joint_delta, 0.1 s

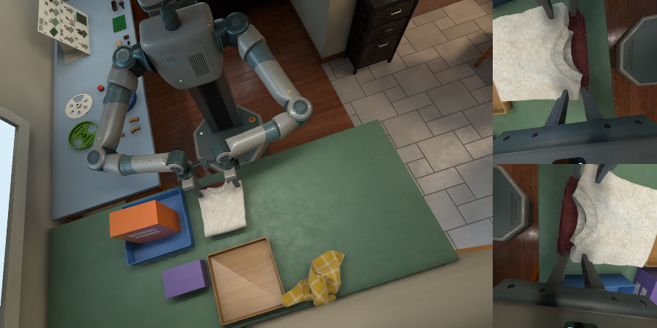R joints 73 32 -82 110 66 -91 -15, 599 -116 77, 19 0 -98, 98 3 19, 33. L joints 73 24 -81 105 67 -94 -11, 594 61 78, 14 0 -99, -99 -2 -14, 32. Torso joints 689. Base. Camera 1035 206 1244, -40 -6 -91, 21 97 -16

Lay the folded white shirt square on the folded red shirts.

R494500497494493506496500 L494500497495493506496500 B500500500
